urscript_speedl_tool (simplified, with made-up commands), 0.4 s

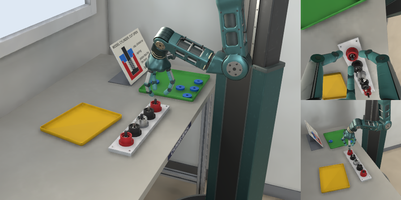R 32 667 1424, 0 100 0, 29 0 -96, 48, tips 0 -32 152, 28 16 152, -28 16 152. Base. Camera 1576, 0 45 90, 100 -1 0

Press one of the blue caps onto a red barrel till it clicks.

speedl(in_tool([0.137, -0.141, -0.005, 0.00, 0.00, 0.46]), a=5)
rq_move(171)
set_thumb([0.000, 0.000, 0.000])
set_index([0.000, 0.000, 0.000])
set_middle([0.000, 0.000, 0.000])
set_base([0.000, 0.000, 0.000])
